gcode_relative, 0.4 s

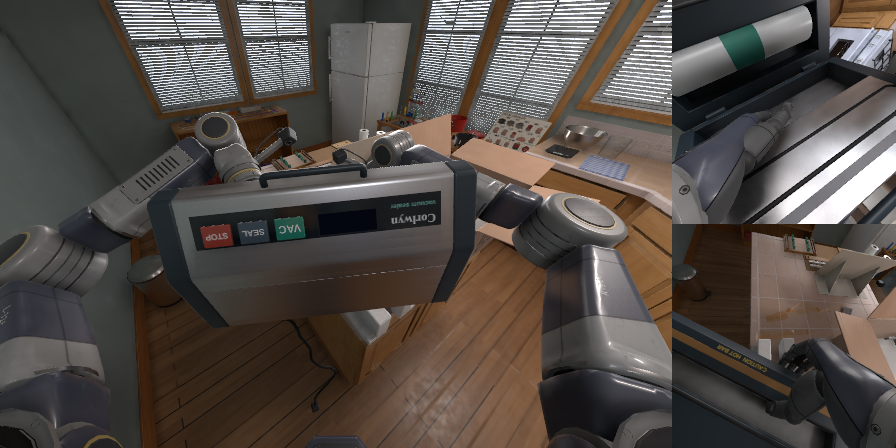R 608 -44 1259, -33 24 -91, 94 12 -31, 53, tips 16 9 124, 23 77 126, 4 78 126, -13 78 122, -27 75 109. L 338 56 1438, -89 -45 11, -2 26 97, 0, tips 64 -96 79, 24 -80 105, 5 -84 111, -13 -79 106, -43 -64 90. Base. Head 0 41. Camera 126 -5 1673, 75 0 -67, 0 -100 0

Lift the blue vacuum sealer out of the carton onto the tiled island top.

T1 G91 G1 X0.9 Y1.7 Z-0.4 A0.0 B0.0 C0.0 S38.4
T2 G91 G1 X1.0 Y2.0 Z-0.3 A0.0 B0.1 C0.0 S0.0
M100 (base) 17.2 58.1 -4.9
